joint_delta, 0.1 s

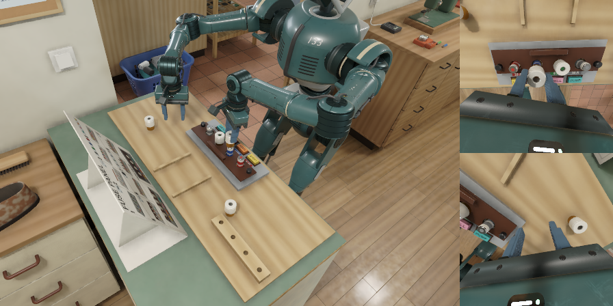R joints 78 37 -80 89 -100 93 -5, 508 -181 111, 0 0 -100, 82 -57 0, 51. L joints 97 23 -100 107 -90 79 69, 411 34 137, 7 -2 -100, -25 -97 0, 35. Torso joints 434. Base. Camera 910 639 873, -44 -53 -73, -80 59 5

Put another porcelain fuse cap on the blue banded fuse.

R509509492462506490225500 L496496498505496497508484 B500500500
